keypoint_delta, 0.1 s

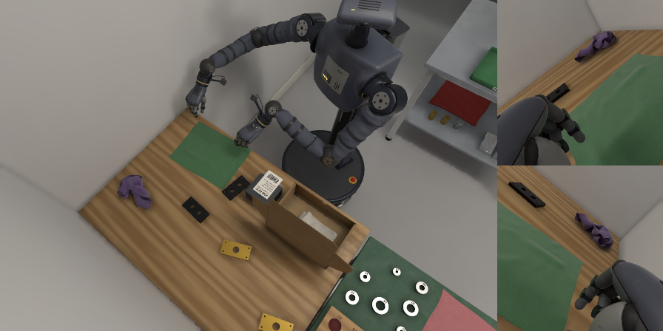R -300 1303 931, -8 97 -22, -53 -23 -82, 15, tips 15 26 124, 15 68 126, 6 44 74, -10 40 66, -22 39 59. L -94 1297 762, -27 96 -6, 76 26 60, 18, tips 15 -24 124, 16 -69 125, 7 -44 74, -10 -40 66, -22 -39 59. Base. Camera 1386, -4 89 44, 100 5 0

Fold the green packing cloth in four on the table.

R501481490506501509514507514t500499500i500500500m500500500r500500500l500500500 L492485496519502510510505506t500500500i500500500m500500500r500500499l500500500 B500500500
